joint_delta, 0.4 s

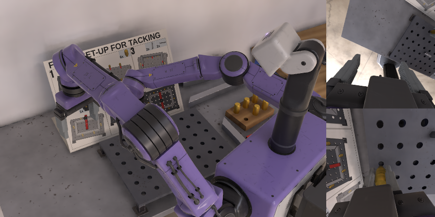R joints 100 1 58 52 94 86 -64, 612 -24 100, 0 0 -100, -99 13 0, 24. L joints 161 18 13 85 8 -96 40, 519 275 376, 0 0 -100, 0 -100 0, 94. Torso joints 746. Base. Camera -244 767 1226, 50 -55 -66, -72 -69 3

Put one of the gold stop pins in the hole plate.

R502510500516498493508476 L501500500501500500500500 B500500500
